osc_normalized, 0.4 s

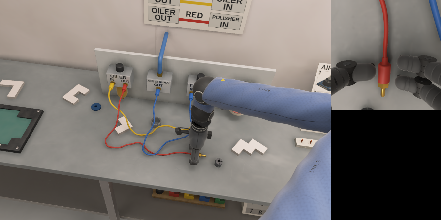R 742 -243 889, 1 0 -100, 100 0 1, 26, tips 0 -25 158, 15 24 160, -15 24 160. Base. Camera 77 -196 1883, 66 8 -75, 16 -99 3

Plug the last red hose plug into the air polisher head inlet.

[-0.005, 0.002, -0.037, 0.000, 0.000, 0.000, 0.74, 0.000, 0.016, 0.001, 0.000, -0.016, 0.001, 0.000, -0.021, -0.003, 0.000, 0.000, 0.000]
